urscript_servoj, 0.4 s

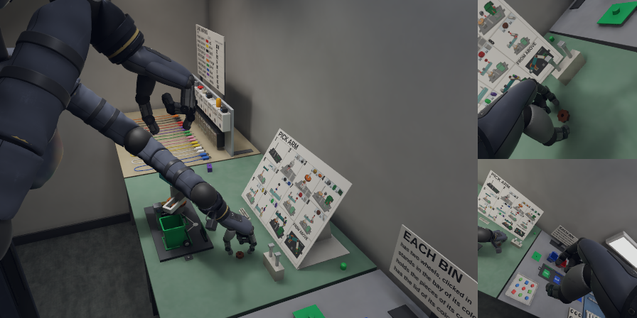R joints 94 69 -44 119 92 -104 37, 420 -301 557, 0 0 -100, 98 19 0, 23, tips 14 21 124, 15 74 125, 6 43 74, -10 40 66, -21 39 59. L joints 46 3 -73 62 12 -58 62, 595 -41 26, 0 0 -100, -100 10 0, 27, tips 15 -18 124, 15 -75 125, 6 -44 74, -10 -40 66, -21 -39 60. Torso joints 818. Base. Camera 426 -872 788, 17 87 -47, 98 -18 1
servoj([1.6352, 1.2094, -0.7666, 2.0762, 1.6098, -1.8067, 0.6489]) # right
rq_move(195) # right
set_thumb([0.014, 0.021, 0.124]) # right
set_index([0.015, 0.074, 0.125]) # right
set_middle([0.006, 0.043, 0.074]) # right
set_ring([-0.010, 0.040, 0.066]) # right
set_little([-0.021, 0.039, 0.059]) # right
servoj([0.7949, 0.0600, -1.2698, 1.0774, 0.2133, -1.0190, 1.0842]) # left
rq_move(184) # left
set_thumb([0.015, -0.018, 0.124]) # left
set_index([0.015, -0.075, 0.125]) # left
set_middle([0.006, -0.044, 0.074]) # left
set_ring([-0.010, -0.040, 0.066]) # left
set_little([-0.021, -0.039, 0.060]) # left
set_torso([0.818])
set_base([0.000, 0.000, 0.0000])

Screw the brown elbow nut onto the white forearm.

servoj([1.6345, 1.2095, -0.7668, 2.0752, 1.6094, -1.8061, 0.6479]) # right
rq_move(193) # right
set_thumb([0.015, 0.021, 0.124]) # right
set_index([0.015, 0.073, 0.125]) # right
set_middle([0.006, 0.044, 0.073]) # right
servoj([0.7838, 0.0401, -1.2720, 1.0256, 0.1972, -0.9807, 1.0885]) # left
rq_move(183) # left
set_thumb([0.015, -0.017, 0.124]) # left
set_index([0.014, -0.076, 0.125]) # left
set_middle([0.006, -0.044, 0.075]) # left
set_base([0.000, 0.000, -0.0002])
